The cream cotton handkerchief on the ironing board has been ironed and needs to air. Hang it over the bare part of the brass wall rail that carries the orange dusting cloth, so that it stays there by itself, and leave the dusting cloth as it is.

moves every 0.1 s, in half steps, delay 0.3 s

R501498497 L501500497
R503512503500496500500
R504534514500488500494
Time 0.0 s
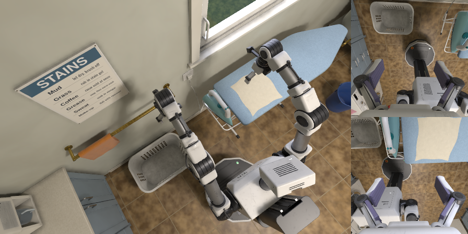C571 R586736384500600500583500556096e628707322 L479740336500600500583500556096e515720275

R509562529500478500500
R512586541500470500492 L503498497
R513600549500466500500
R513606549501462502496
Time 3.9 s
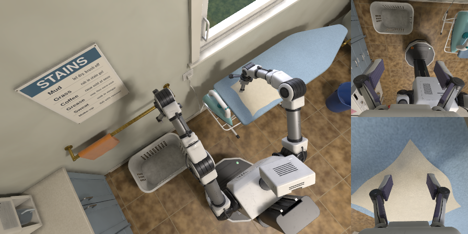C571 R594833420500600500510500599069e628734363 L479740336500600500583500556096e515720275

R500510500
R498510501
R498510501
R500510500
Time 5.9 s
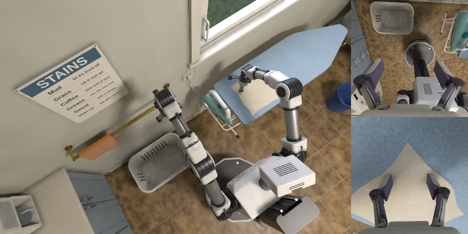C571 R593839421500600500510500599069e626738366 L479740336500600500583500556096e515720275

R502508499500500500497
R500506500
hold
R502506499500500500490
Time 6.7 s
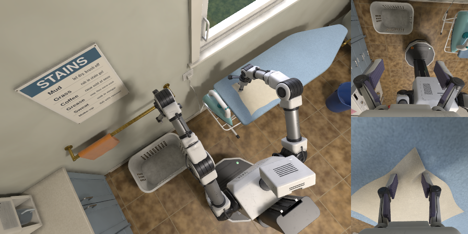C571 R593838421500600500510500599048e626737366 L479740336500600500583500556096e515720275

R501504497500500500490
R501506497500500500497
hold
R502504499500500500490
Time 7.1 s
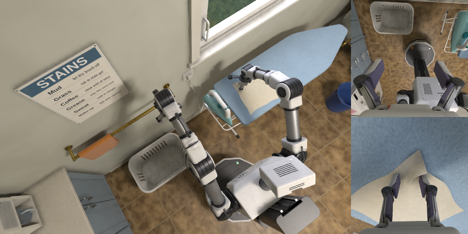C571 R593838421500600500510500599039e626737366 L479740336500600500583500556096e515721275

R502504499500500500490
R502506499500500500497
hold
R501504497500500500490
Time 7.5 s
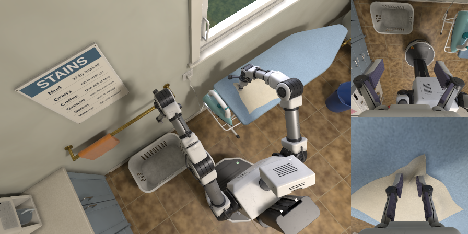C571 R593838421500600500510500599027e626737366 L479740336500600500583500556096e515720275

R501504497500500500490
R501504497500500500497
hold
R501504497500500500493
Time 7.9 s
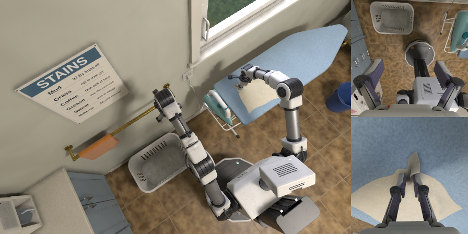C571 R593838421500600500510500599016e627737366 L479740336500600500583500556096e515720275

R501504497500500500493
R501504497500500500494
R501504497500500500494
R501504497500500500495
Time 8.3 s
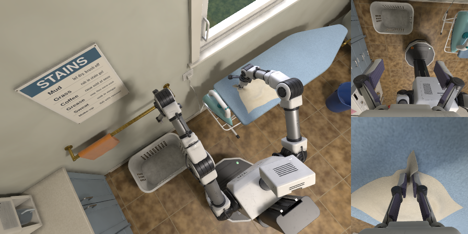C571 R593838421500600500510500599011e627737365 L479740336500600500583500556096e515720275

R501504497500500500495
R501504497499500498495
hold
hold
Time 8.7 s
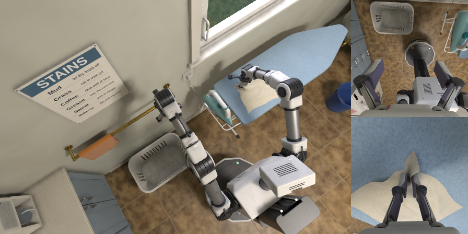C571 R593838421500600500511500599009e627737365 L479740336500600500583500556096e515720275

R501504497500500500500
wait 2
R502482499
R504462498
R507436497
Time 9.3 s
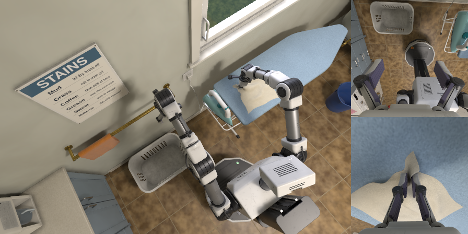C571 R593838421500600500511500599008e626737365 L479740336500600500583500556096e515720275

R509422496
R507408497
R505412496
R505422496
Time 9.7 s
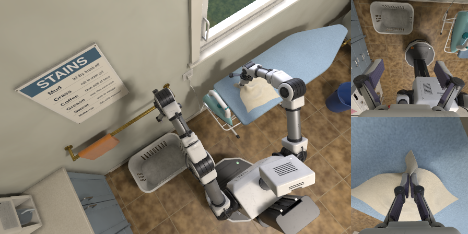C571 R594832421500600500511500599002e628734363 L479740336500600500583500556096e515720275

R504440498
R504464498
hold
hold
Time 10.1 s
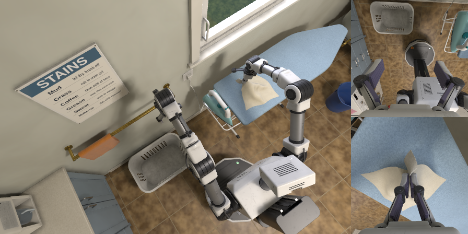C571 R595815421500600500511500599002e632728358 L479740336500600500583500556096e515720275

hold
hold
hold
R500500496
hold
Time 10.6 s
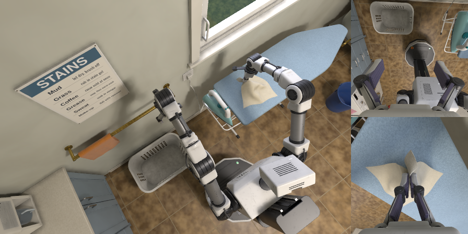C571 R596811421500600500511500599002e632726357 L479740336500600500583500556096e515720275

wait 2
R497480499506494504500 L505498502506496495500
R494458501511488506500 L510496507512492488500
R489432500517482510500 L514492511518488481500
R487418499523478512500 L515490515521484478500
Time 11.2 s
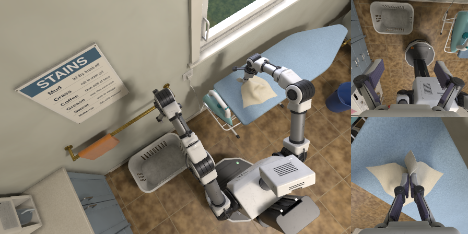C571 R595811421500600500510500599002e632726357 L479740336500600500583500556096e515720275

R484408503526474515500 L515490519524482474500
R484404503526474515500 L519490522525482473500
R485404505526474515500 L519490522527482473500
R484404503526472515500 L520490524527482473497
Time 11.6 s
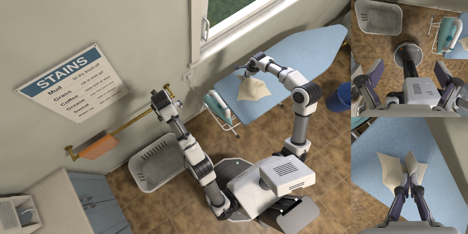C571 R594801421494599510500490600002e635721351 L481739339510599510578486561096e514720273

R482404504527472516500 L519488522529480472500
R481404502527472516500 L520488524527480473500
R478406501526474515500 L519486522527480473500
R472404497526474515500 L520486524527482473500
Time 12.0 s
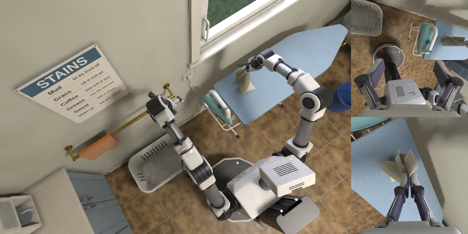C571 R590780422480594526482470594002e641714342 L485737344527592530564460566093e512718268

R464408494527472516500 L519486522529482472500
R457410491527472516500 L516486521527482473500
R448412486527472516500 L516486521527480473500
R438414479526474515500 L517486523527480473497
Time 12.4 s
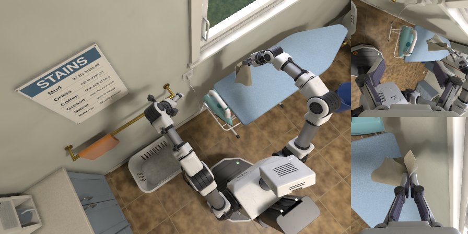C571 R586764423467587536472454584002e645711335 L488735349536581547548441565093e513714262

R425418474526474515500 L517488523527480473500
R416424469524474515500 L519486522527480473500
R406432465524474515500 L517486523527480473500
R401442461522476514500 L517486523527482473500
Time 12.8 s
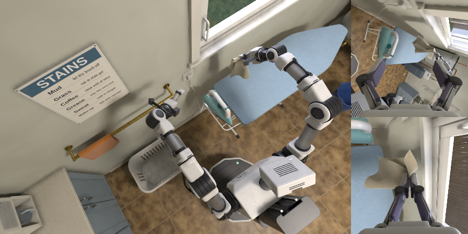C571 R575745420450575544462436566002e643708329 L492733355543561567525421556090e514711255

R398450458519480513500 L517486523527482473500
R395458457516482512500 L519486522527482473500
R393462456516482512500 L519486522527480473500
R392466454516482511500 L518486520525480473497
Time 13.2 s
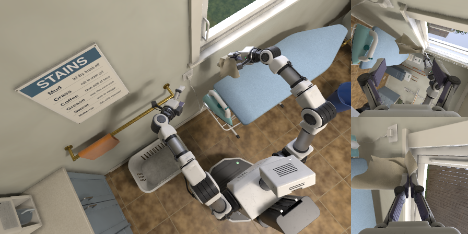C571 R556733414437563545459423549002e635706323 L495730360543540581503410543090e517709251

R394466453516482511500 L516486521525480473497
R394466453516484511500 L516486521525482473500
R397466456516484511500 L517486523527482473500
R400470457513484510500 L517486523527482473500
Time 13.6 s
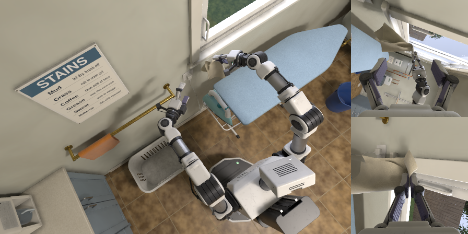C571 R538726406429555544459417537002e622707318 L498728364538521590484405528087e522707250

R416474463510486509500 L519486522526482475500
R435480472508488508500 L515488519524482476500
R466488482505492506500 L514488516521484479500
L512490512517488484500
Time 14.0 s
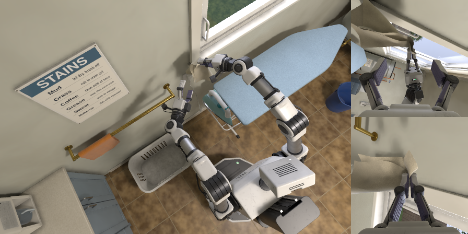C571 R516719397421546541460411523002e610711316 L501726369527496596463408507087e528707253

R501498497 L510494507510492489500
hold
hold
hold
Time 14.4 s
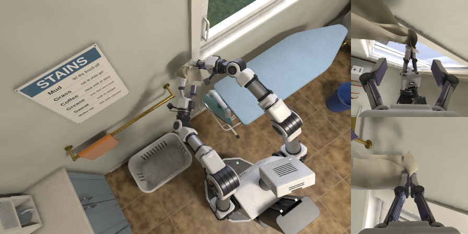C571 R509717394418542539462409519002e605713316 L503724372516481597451413491087e536707258

hold
L501498497
R504498500
R506498499
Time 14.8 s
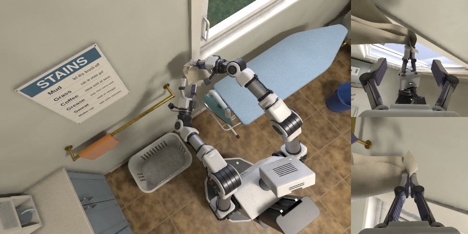C571 R509717394418542539462409519002e605713316 L503724372515480597450414490087e538708259

hold
hold
hold
hold
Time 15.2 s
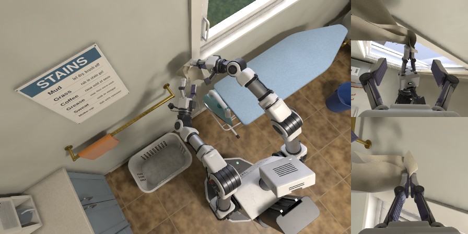C571 R509717395418542539462409519002e605713316 L503724372515480597450414490087e538708259

hold
hold
hold
hold
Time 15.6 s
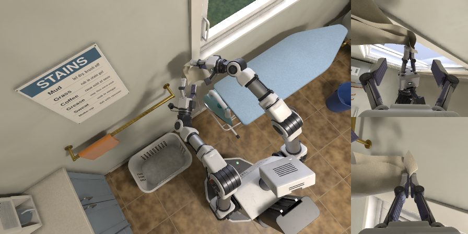C571 R510717395418542539462409519002e606713316 L503724372515480597450414490087e538708259

hold
hold
hold
hold
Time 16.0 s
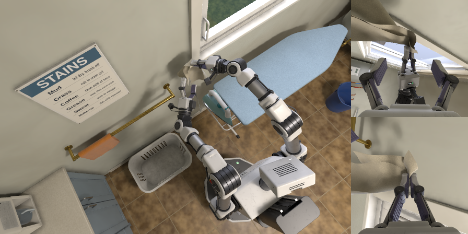C571 R510717395418542539462409519002e605713316 L503724372515480597450414490087e538708259

hold
hold
hold
hold
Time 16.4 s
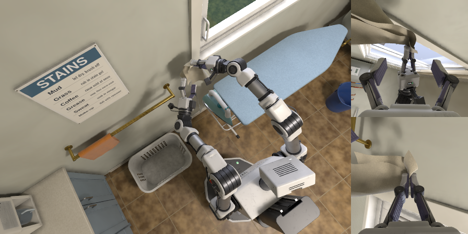C571 R510717395418542539462409519002e605713316 L503724372515480597450414490087e538708259

hold
hold
hold
hold
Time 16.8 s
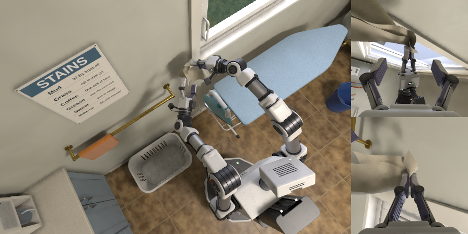C571 R510717395418542539462409519002e605713316 L503724372515480597450414490087e538708259

hold
hold
hold
hold
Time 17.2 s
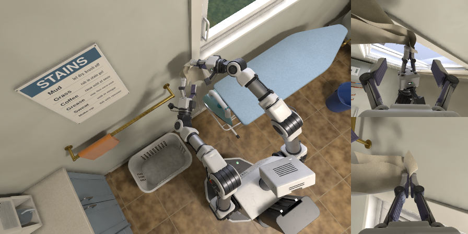C571 R510717395418542539462409519002e605713316 L503724372515480597450414490087e538708259

hold
hold
hold
hold
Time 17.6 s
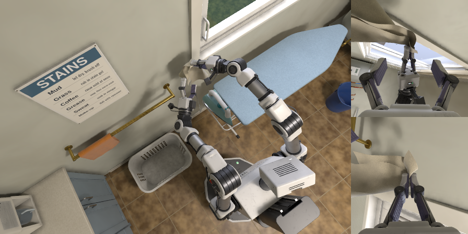C571 R510717395418542539462409519002e605713316 L503724372515480597450414490087e538708259

hold
hold
hold
hold
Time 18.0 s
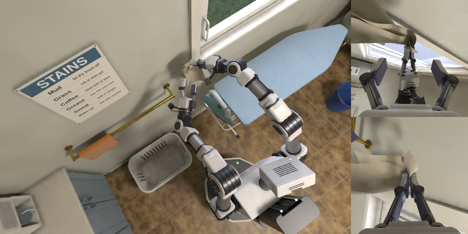C571 R510717395418542539462409519002e605713316 L503724372515480597450414490087e538708259

hold
L507494516
L509490535501502502500
L512488552
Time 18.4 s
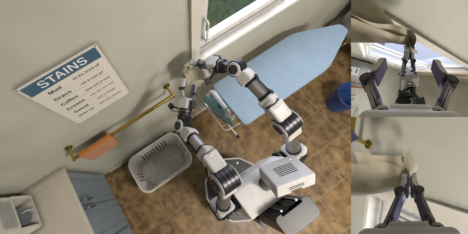C571 R510717395418542539462409519002e605713316 L503724372515480597450414490087e538708259

L511488554
L511486550
L511486543
L507490525
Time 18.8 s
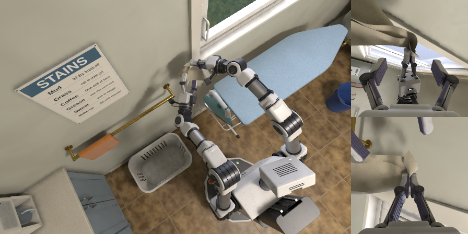C571 R510717395418542539462409519002e605713316 L504723378516480597450414490087e538709263

L504496509
hold
L501498497500500500461
hold
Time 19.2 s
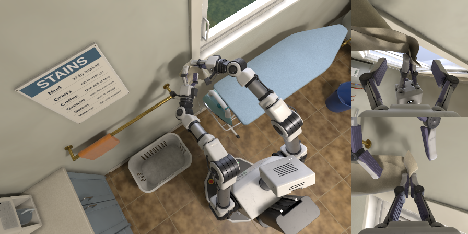C571 R510717395418542539462409519002e606713316 L506720387516480597451414490087e538713269

hold
hold
L501498497500500500460
L503498497500500500460
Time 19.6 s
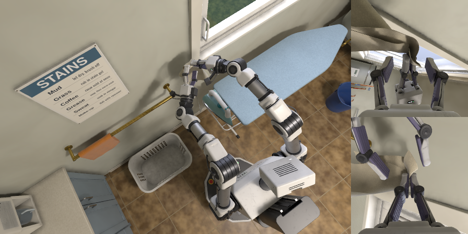C571 R510717395418542539462409519002e606713316 L506720387516480597451414490053e538713270

R501498497 L503498497500500500463
hold
hold
hold
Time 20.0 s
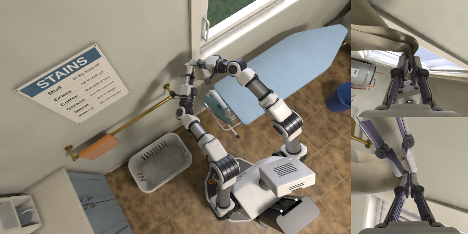C571 R510718395418543539462410519003e606713316 L506720387516479597450414490006e538713269

hold
hold
hold
R501498497500500500500
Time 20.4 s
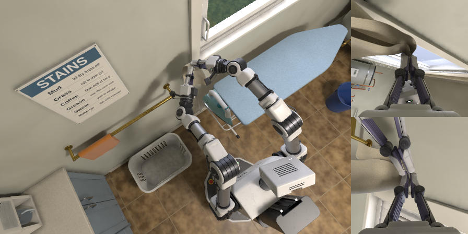C571 R510718395419543539461410519003e605713316 L506720387516479597450414490002e538712269

hold
R501498497
hold
hold
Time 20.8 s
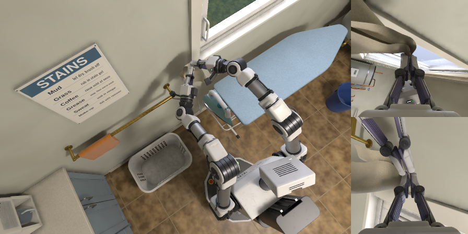C571 R510718395419543539461410519003e605713316 L506720387516479597450414490002e538712269

R501498497500500500500
hold
hold
L502500499
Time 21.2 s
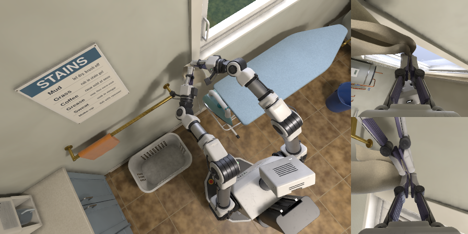C571 R510718395419543539461410519003e605713316 L506720387516480597450414490002e538712269

R501498497501500502535
hold
hold
hold
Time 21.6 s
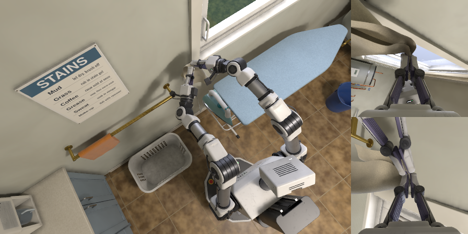C571 R510718395419544539460410519003e605713316 L506720387516480597451414490002e538713269

hold
hold
hold
hold
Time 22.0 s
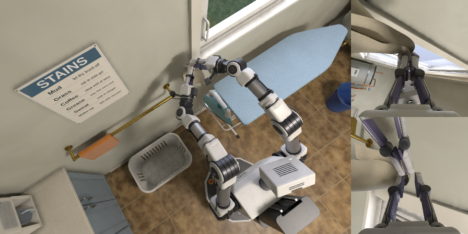C571 R510718395419543539461410518033e605713316 L506721388516480597450414490002e538713270

R511494495500500500521 L500498496500500504500
R528482490499502503500 L494496492499500512500
R549476496499502503540 L486494489498498521500
R566488521501500502525 L477492484499498531500
